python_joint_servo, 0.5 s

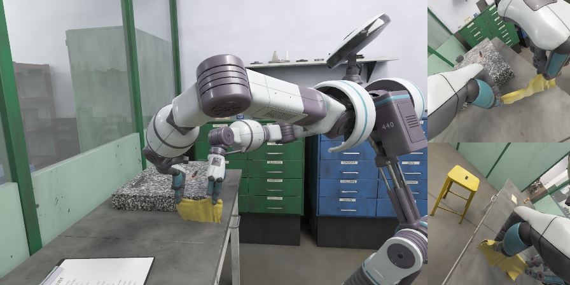R joints 97 -14 -87 88 88 -60 -39, 379 474 963, 12 13 -99, -69 72 1, 0, tips 21 47 154, 26 66 156, 9 56 79. L joints 50 107 -53 109 137 -39 -67, 483 572 961, -1 0 -100, -69 73 0, 0, tips 22 -53 154, 24 -73 156, 9 -56 79. Torso joints 473. Camera -533 1104 1401, 80 -56 -19, -58 -81 -4
right.servo_j([1.689, -0.244, -1.522, 1.541, 1.532, -1.048, -0.687])
right.gripper.move(0.000)
right.move_thumb(0.021, 0.047, 0.154)
right.move_index(0.026, 0.066, 0.156)
right.move_middle(0.009, 0.056, 0.079)
left.servo_j([0.875, 1.876, -0.925, 1.911, 2.386, -0.678, -1.165])
left.gripper.move(0.000)
left.move_thumb(0.022, -0.053, 0.154)
left.move_index(0.024, -0.073, 0.156)
left.move_middle(0.009, -0.056, 0.079)
torso.move(0.473)

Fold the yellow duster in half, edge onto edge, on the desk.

right.servo_j([1.690, -0.244, -1.519, 1.542, 1.534, -1.051, -0.686])
right.move_thumb(0.022, 0.061, 0.149)
right.move_index(0.027, 0.051, 0.150)
right.move_middle(0.009, 0.055, 0.079)
left.servo_j([0.881, 1.881, -0.929, 1.908, 2.393, -0.685, -1.170])
left.move_thumb(0.022, -0.068, 0.149)
left.move_index(0.026, -0.056, 0.151)
left.move_middle(0.009, -0.056, 0.078)
